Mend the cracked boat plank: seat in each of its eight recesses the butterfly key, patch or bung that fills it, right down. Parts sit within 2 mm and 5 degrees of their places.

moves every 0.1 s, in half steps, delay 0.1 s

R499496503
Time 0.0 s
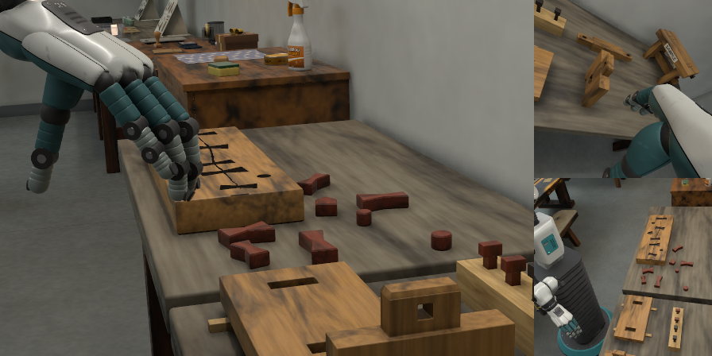C515 R468541410500600500598500482096t515488623i521606624m504606625r487607622l472604602e401556428

hold
Ri501500500r500489501l500498501
Ri502500500m501500500r500458494l502476507
Ri502500500m502500500r502437467l506446496
Rr503450448l507439468
Rr502477457l505462455
Rl501489465
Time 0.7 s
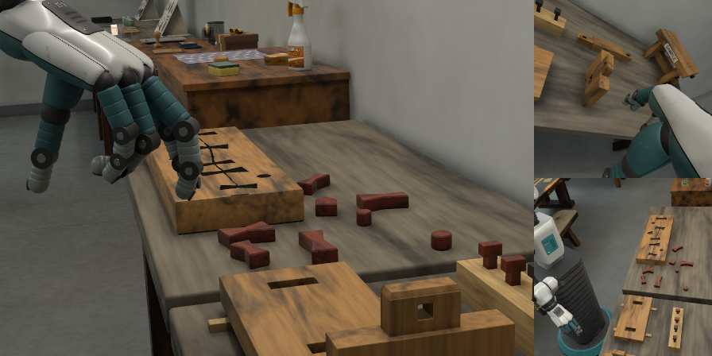C515 R468541410500600500598500482096t515488623i523605624m506606625r489543590l477549597e401556428

Rl500500486
Rr500500498l500502495
Rr500500498l500501497 B500503503
Rr500500498 B499510512
Rr500500498l501500499 B498520524
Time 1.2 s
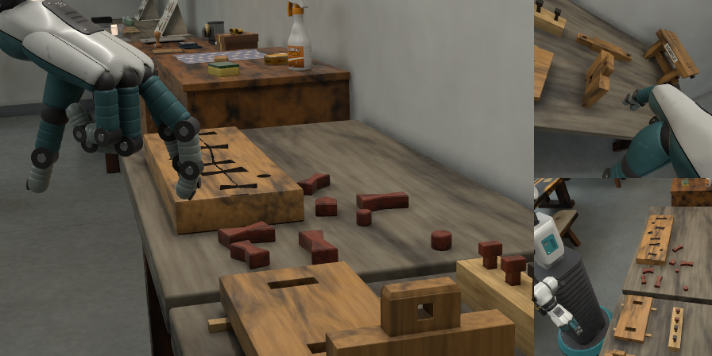C515 R468541410500600500598500482096t515488623i523606624m506606625r490539570l478539562e401556429

Rl501500499 B496530536
B495539546
Rr500501499 B494547555
B493553563
Rr500501499 B492558569
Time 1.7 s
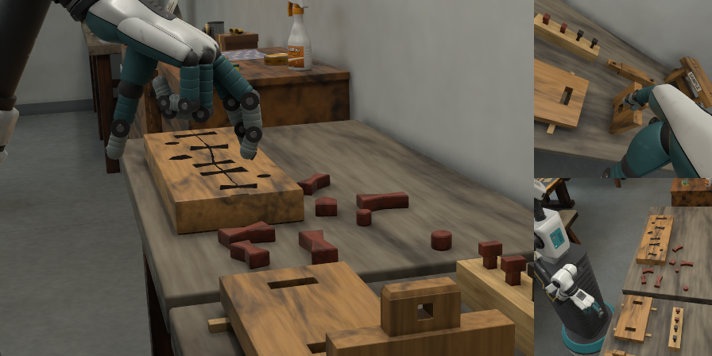C515 R480541444500600500600500496096t515488623i523606624m506606625r490539567l479539560e411556454

B491561574
B490563575
B490563575
B491560572
B491557569
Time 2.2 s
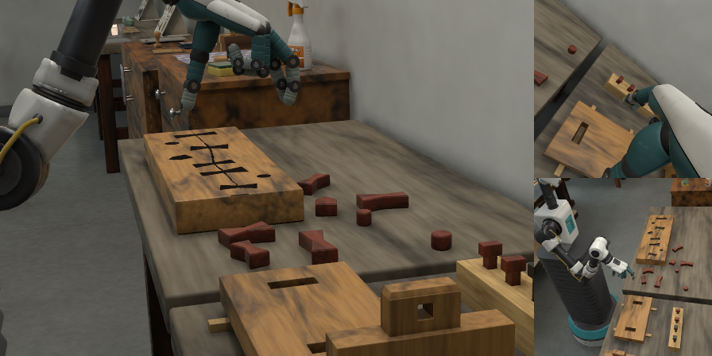C515 R489541511500600500597500523096t515488623i523606624m506606625r490540567l479539560e420556501

B492553564
B494546555
B495538545
B496529534
B498519523
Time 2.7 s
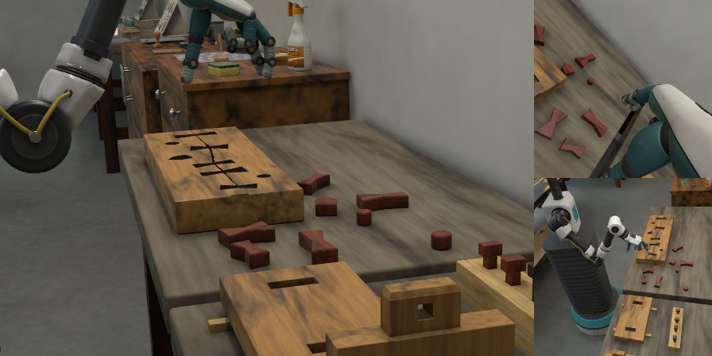C515 R482541565500600500590500544096t515488623i523606624m506606625r490540567l479539560e417556539

B500509511
hold
hold
hold
hold
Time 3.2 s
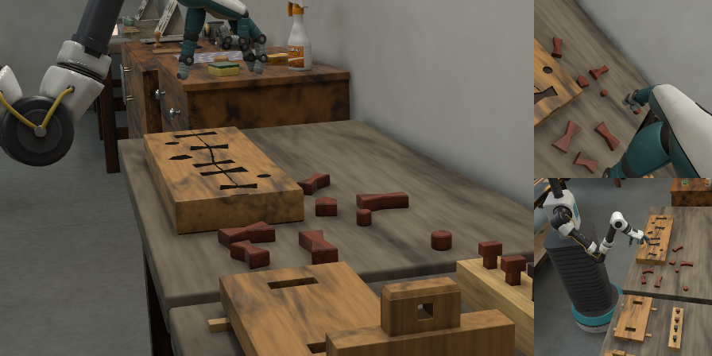C515 R480541575500600500588500547096t515488623i523606624m506606625r490540567l479539560e416556547

hold
hold
hold
hold
hold
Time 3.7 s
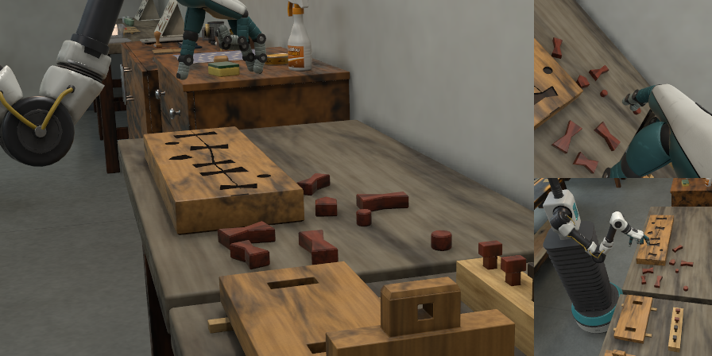C515 R480541575500600500588500547096t515488623i523606624m506606625r490540567l479539560e416556548

hold
R498516501t500503501i500496501m500497500
R499540498t500512501i500485501m500488500
R503568495m500488500
R506586494t500512500i501489500m500488500
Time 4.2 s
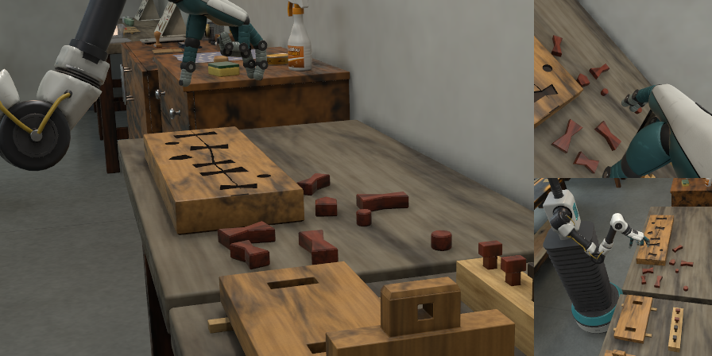C515 R480545575500600500588500547094t515492624i523599626m506602625r490540567l479539560e414558546

R506600492t500511500i501489500m500488500
R503604489t500513500i500488500m500488500
R506602485t500513500i500489500m500488500
R513600481t500511500m500488500
R524588469t500509500i500495500m501495500
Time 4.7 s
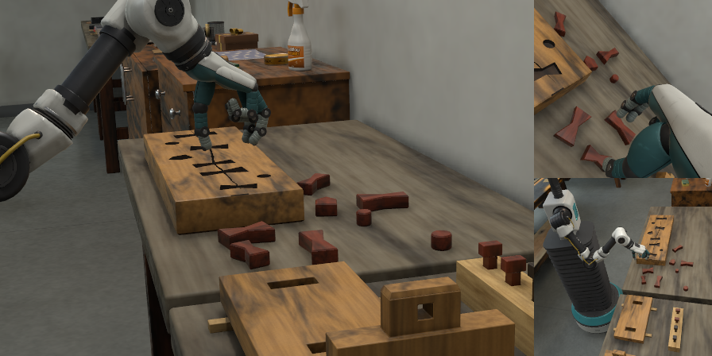C515 R482570572499600500588501547053t515512624i524579626m506582625r490540567l479539560e401566535

R531576458t500502500i500496500m501495500
R526572464t500503500
R514570479t500505499i500496499m500495499r500500499
R502558493t500502500i500499500m500499500
R499540498499502498500
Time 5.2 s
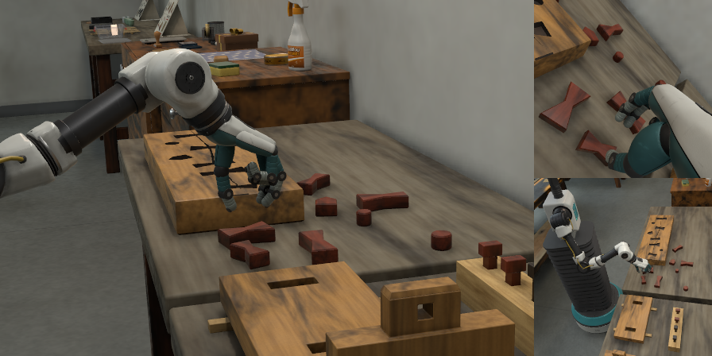C515 R488591564499600500588501548037t515521624i524573625m507573625r490540566l479539560e397567525

R498520501
hold
hold
hold
hold
hold
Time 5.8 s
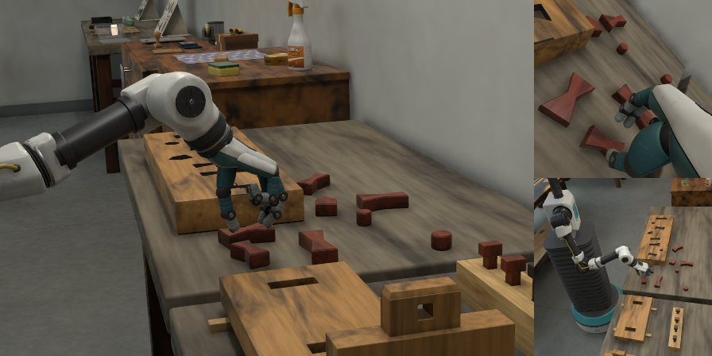C515 R488597563500600500588500547037t515521624i524573626m507573625r490540566l479539560e395568525

R496494501
R497492503
hold
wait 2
R499510496
R498524494
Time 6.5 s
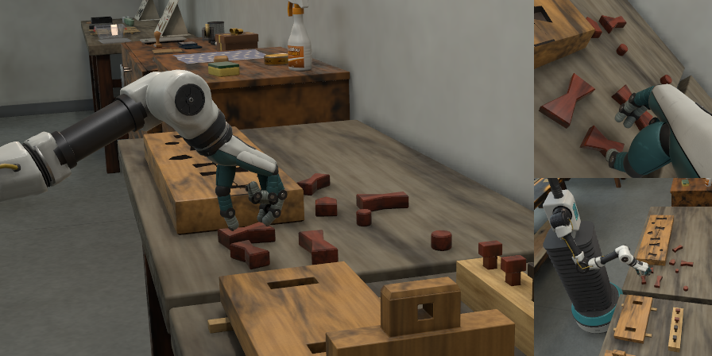C515 R488596564500600500588500547037t515521624i524573626m507573625r490540566l479539560e395568525

R498536494
R497536499
R498534501
R498524501
R500512500
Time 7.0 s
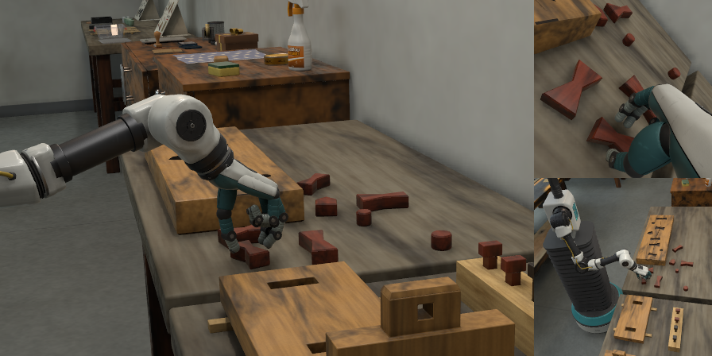C515 R488605563500600500588500547037t515521624i524573626m507573625r490540566l479539560e393569525

hold
R498498501
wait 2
Rt500505500i500494500m500495500
hold
Rt500505500i500494500m500495500
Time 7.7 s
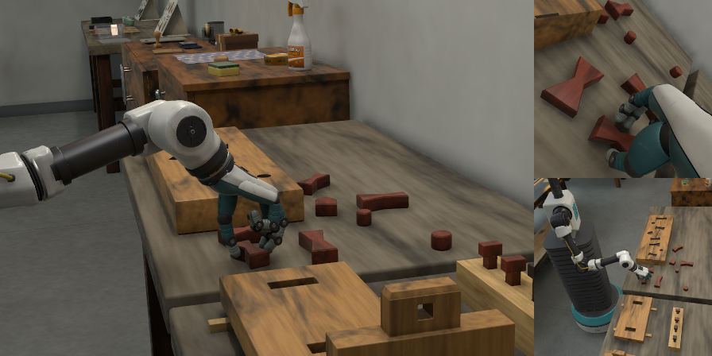C515 R488607563500600500588500547037t515521624i524572626m507573625r490540566l479539560e393569525

Rt500504500i500494500m500495500
Rt500504500i500494500m500495500
Rt500504500i500494500m500495500
Rt500504500i500494500m500495500
Rt500505500m500495500
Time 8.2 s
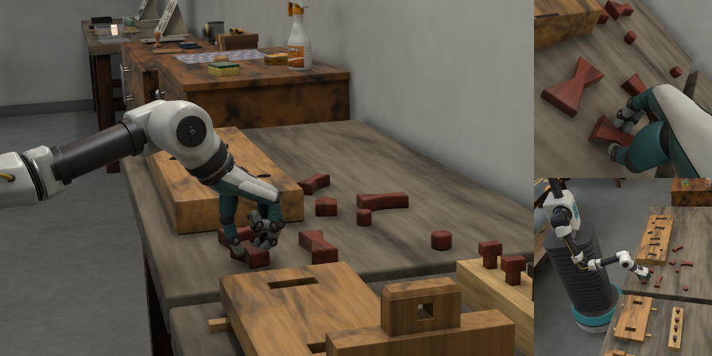C515 R488607563500600500588500547019t515529624i524561626m507563625r490540566l479539560e392569525

Rt500501499i500498499m500499499
Rt500506498i499496498m499498498l500500499
Rt501510497i499495498m499496498r500500497l500500497
hold
Rr500500497l501500497
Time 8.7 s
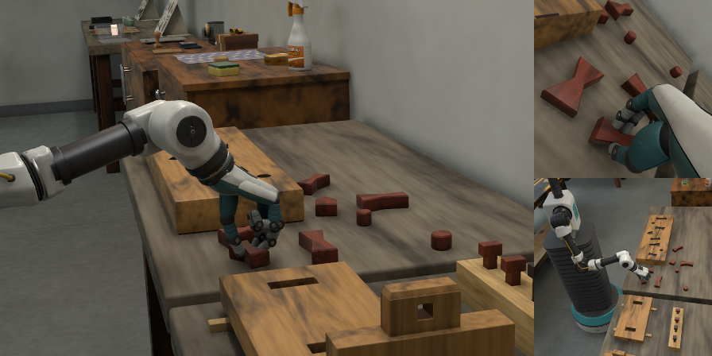C515 R488607563500600500588500547016t515529624i524559625m506561625r490540565l479539558e393569525

R498492501r500500497l501501498
R500474500l501501498
R501448502500498500500r500500497l500500498
R501418510500492500500
R500400525500486500500r500501497l500500498
